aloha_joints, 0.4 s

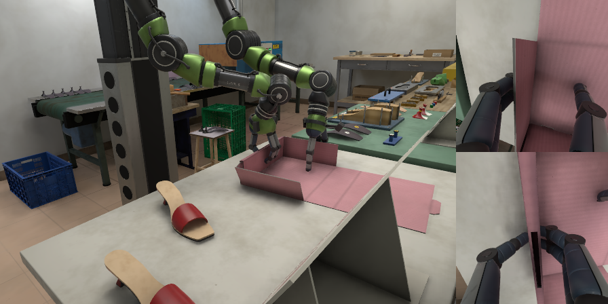R joints -32 19 57 17 -106 32, 449 33 835, 11 0 -99, 99 1 11, 4, tips 0 -11 142, 12 9 143, -12 9 143. L joints -6 22 53 27 -74 88, 580 157 833, 1 24 -97, 0 -97 -24, 75, tips 0 79 144, 12 -13 147, -12 -13 146. Torso joints 779. Base. Camera 924 -817 1213, -56 76 -34, 81 58 -4
[-0.096, 0.392, 0.925, 0.477, -1.299, 1.535, 0.59, 0.000, 0.079, 0.144, 0.012, -0.013, 0.147, -0.012, -0.013, 0.146, -0.552, 0.340, 1.001, 0.302, -1.843, 0.552, 0.03, 0.000, -0.011, 0.142, 0.012, 0.009, 0.143, -0.012, 0.009, 0.143, 0.779, 0.000, 0.000, 0.000]

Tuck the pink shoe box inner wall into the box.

[-0.108, 0.401, 0.899, 0.448, -1.284, 1.546, 0.57, 0.000, 0.074, 0.146, 0.012, -0.014, 0.146, -0.012, -0.013, 0.146, -0.551, 0.357, 0.954, 0.303, -1.824, 0.544, 0.00, 0.000, 0.001, 0.137, 0.012, 0.000, 0.140, -0.012, 0.000, 0.140, 0.778, 0.000, 0.000, 0.000]
